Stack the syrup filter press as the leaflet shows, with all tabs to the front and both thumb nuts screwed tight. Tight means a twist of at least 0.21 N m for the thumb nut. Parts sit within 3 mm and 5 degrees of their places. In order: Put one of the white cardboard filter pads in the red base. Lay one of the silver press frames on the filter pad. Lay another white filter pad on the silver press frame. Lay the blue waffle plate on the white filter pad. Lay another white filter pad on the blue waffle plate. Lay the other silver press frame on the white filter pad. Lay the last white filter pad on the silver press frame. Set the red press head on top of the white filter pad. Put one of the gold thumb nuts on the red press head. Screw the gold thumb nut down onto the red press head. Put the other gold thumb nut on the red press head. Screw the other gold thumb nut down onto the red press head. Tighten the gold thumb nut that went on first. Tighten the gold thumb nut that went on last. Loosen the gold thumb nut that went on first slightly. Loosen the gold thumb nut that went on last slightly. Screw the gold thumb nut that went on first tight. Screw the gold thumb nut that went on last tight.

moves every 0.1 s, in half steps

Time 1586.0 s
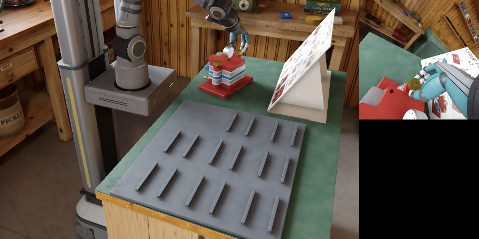C533 R556628572500600498585501553027t512520604i519561606m503559605e462558569

Rt500490500i499509500m500509500
Rt500492500i499507500m500507500
Ri499503500
hold
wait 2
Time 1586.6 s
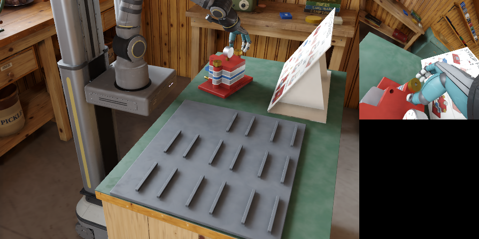C533 R556628572500600498585501553044t512511604i518568606m503567605e462558569

hold
hold
R501500498
hold
R501502498
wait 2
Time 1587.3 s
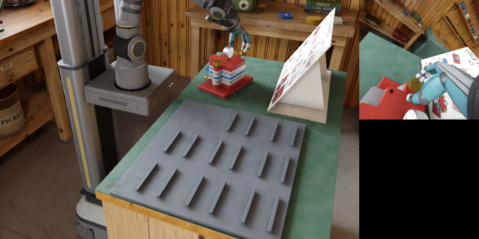C533 R556629572500600498585501553044t512511604i518568606m503567605e463558569

hold
hold
hold
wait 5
R502500501500490500500
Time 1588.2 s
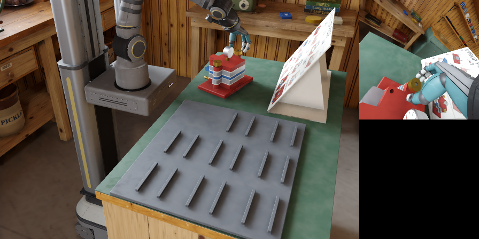C533 R556629572500600498585501553044t512511604i518568606m503567605e463558569

R502500501500478500500
R502500501500460500500
R503500499500446500500e553516539
R501500498500432500500
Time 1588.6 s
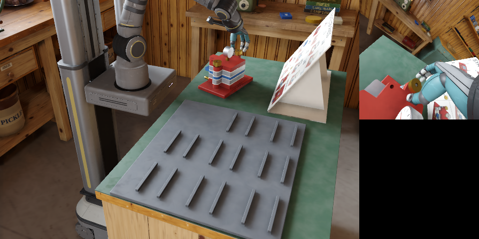C533 R556629572500600498570501572044t512511604i518568606m503567605e468559573

R501500498500424500500
R499500497502418501500
R499500497502416501500
R499502497502414501500e579542509
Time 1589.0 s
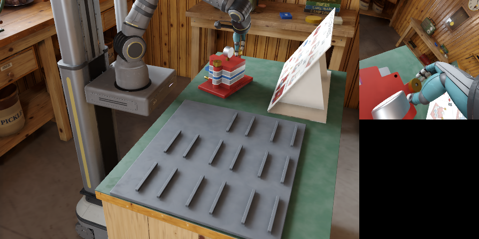C533 R556629572501600498534501594044t512511604i518568606m503567605e481565577

R501502498502416501500
R501502498500422500500
R501500498500430500500
R498498499500444500500
